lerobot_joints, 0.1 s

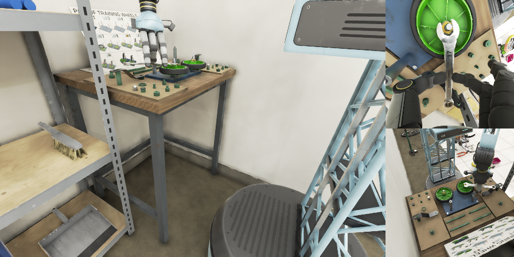R joints -29 52 -47 107 54 59 172, 659 -16 877, -14 17 -98, -75 62 22, 10, tips 0 -19 158, 30 95 176, 0 14 161, -30 95 176. Torso joints 525. Base. Camera 149 586 1012, 40 -78 -49, -88 -48 3
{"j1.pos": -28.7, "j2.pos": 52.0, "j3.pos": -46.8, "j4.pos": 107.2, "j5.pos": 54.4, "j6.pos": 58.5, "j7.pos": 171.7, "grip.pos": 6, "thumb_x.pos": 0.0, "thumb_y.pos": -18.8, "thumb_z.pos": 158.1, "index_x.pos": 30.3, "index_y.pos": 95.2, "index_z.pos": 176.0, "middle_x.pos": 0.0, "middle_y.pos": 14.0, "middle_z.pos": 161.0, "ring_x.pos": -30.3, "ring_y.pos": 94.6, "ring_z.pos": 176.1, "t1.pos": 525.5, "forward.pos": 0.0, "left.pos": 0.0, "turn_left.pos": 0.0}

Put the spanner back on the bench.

{"j1.pos": -29.0, "j2.pos": 52.2, "j3.pos": -47.5, "j4.pos": 107.1, "j5.pos": 54.6, "j6.pos": 58.7, "j7.pos": 172.5, "grip.pos": 0, "thumb_x.pos": 0.0, "thumb_y.pos": -11.4, "thumb_z.pos": 153.8, "index_x.pos": 30.3, "index_y.pos": 95.5, "index_z.pos": 175.9, "middle_x.pos": 0.0, "middle_y.pos": -0.1, "middle_z.pos": 152.0, "ring_x.pos": -30.3, "ring_y.pos": 95.5, "ring_z.pos": 176.1, "t1.pos": 525.2, "forward.pos": 0.0, "left.pos": 0.0, "turn_left.pos": 0.0}
